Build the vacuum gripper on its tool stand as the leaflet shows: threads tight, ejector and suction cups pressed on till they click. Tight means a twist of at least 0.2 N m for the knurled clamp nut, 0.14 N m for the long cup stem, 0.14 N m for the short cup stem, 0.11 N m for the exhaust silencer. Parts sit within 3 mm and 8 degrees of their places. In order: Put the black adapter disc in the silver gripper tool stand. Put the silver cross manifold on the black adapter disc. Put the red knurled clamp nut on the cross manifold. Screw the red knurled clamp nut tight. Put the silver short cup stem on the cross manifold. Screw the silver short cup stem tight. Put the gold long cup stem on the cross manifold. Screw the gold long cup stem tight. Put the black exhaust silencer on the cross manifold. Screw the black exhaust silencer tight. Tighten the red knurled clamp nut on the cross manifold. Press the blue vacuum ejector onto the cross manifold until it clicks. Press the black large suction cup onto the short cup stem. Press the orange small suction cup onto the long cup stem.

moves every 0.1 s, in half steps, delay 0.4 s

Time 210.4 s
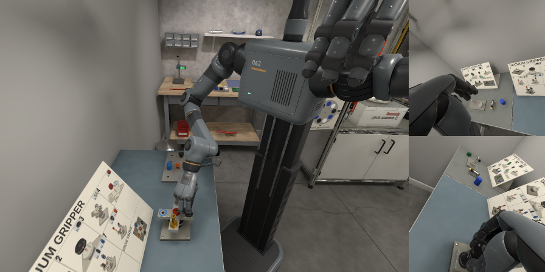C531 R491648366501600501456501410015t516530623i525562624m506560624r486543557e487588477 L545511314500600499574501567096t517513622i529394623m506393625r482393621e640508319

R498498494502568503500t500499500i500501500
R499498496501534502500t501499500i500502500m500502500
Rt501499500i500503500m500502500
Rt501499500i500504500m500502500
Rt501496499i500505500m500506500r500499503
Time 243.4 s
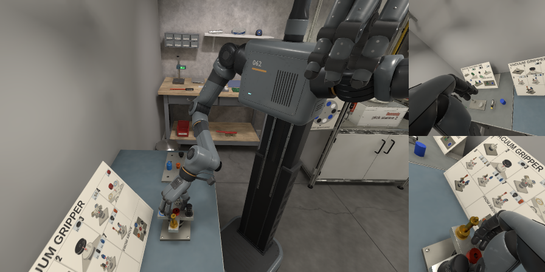C531 R479654366500600500416500446036t518520623i526571624m506573624r487541561e498597470 L545511313500600499574501567096t517513622i529394623m506393625r482393621e640508319

Rt501500500m500496500
Rt502498500i500497500m500496500 L502500499
Rt502498500i500496500m500496500
Rm500496500
Ri500496500m500496500
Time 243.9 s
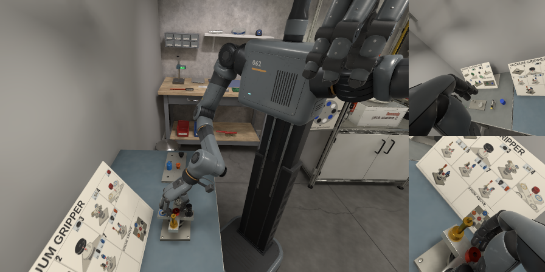C531 R479654366500600500405499468026t515525623i525567624m506568624r487540567e504600465 L545511314500600499574501567096t517513622i529394623m506393625r482393621e639509319

R503500498i500496500m500496500
Ri500496500m500496500
Ri500501500m500496500
R503500498500490500500t502503500i500499500m500499500
R505502497502476499500t502513498i500495498m500496498r500500498
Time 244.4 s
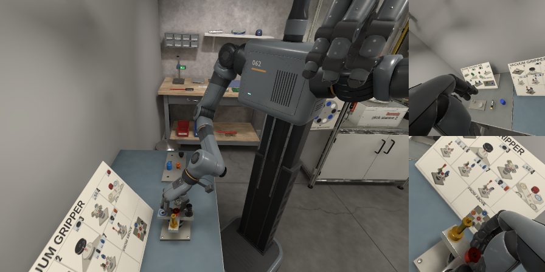C531 R479654366499600500405499468022t515524623i525563624m506562624r487540567e504600465 L545511314500600499574501567096t517513622i529394623m506393625r482393621e640508319

R504502499502468499500t503523494i499489497m500492496r500500497
R503500501500466500500t502523493i499489496m500490495
R502500499498466501500t501518495i499490497m500491496r500500497e471482522
R502500499500468500500t501518495i499488496r500500497
R503500498500468500500t501521493i499487495m500490495
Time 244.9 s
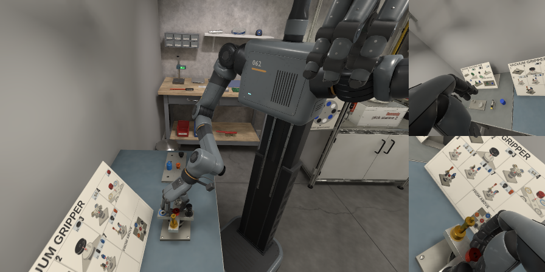C531 R479654366500600500409500458019t516526623i525561624m506561625r487540566e502599466 L545511314500600499574501567096t517513622i529394623m506393625r482393621e640508319

R503500498500468500500t501524492i499485495m500490495r500500497
R503500498500466500500t500525491i499484494m500490495
R505500497499466498500r500500497
R505500497499466498500t499525491m500491495r500501497
R505500497500466500500
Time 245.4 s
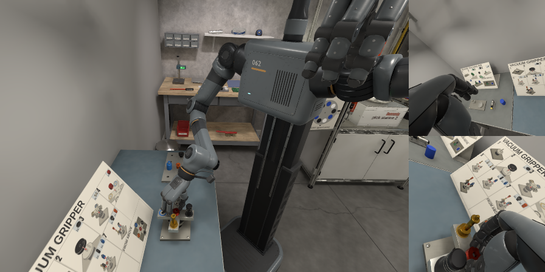C531 R479654366499600500426499433016t518528623i525562625m506558624r487540561e495595472 L545511314500600499574501567096t517513622i529394623m506393625r482393621e640508319

R505500497502476499500
Rt497524491m500493496r500501499
R507500496500496500500
hold
Rt495524491r500501500
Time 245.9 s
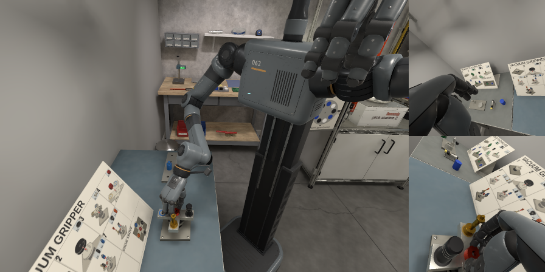C531 R479654367499600500448499415015t520528623i525563625m506557623r487541557e488590476 L545511314500600499574501567096t517513622i529394623m506393625r482393621e640508319

hold
R507500496502508499500
R507500496502522499500t496520493i499485495m500494497
R507500496501528497500t498509498i500494499m500497499e518518488
R505498497499528498500t502500500i500501500m500499500
R505498497500528500500t502499500m500501500
